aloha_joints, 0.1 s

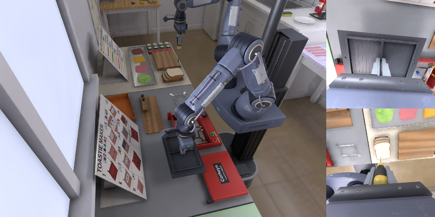R joints -31 -10 -36 105 -26 82 -1, 320 -353 1110, 0 0 -100, 0 -100 0, 29. L joints -15 35 -41 94 4 51 -21, 477 338 935, 0 0 -100, 0 -100 0, 5. Torso joints 525. Base. Camera 662 840 1691, -14 -71 -69, -98 20 -1
[-0.266, 0.613, -0.718, 1.639, 0.072, 0.893, -0.373, 0.04, -0.535, -0.179, -0.630, 1.840, -0.459, 1.426, -0.024, 0.27, 0.525, 0.000, 0.000, 0.000]

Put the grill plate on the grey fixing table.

[-0.186, 0.642, -0.701, 1.544, 0.086, 0.935, -0.425, 0.00, -0.535, -0.179, -0.630, 1.840, -0.459, 1.426, -0.024, 0.00, 0.525, 0.000, 0.000, 0.000]
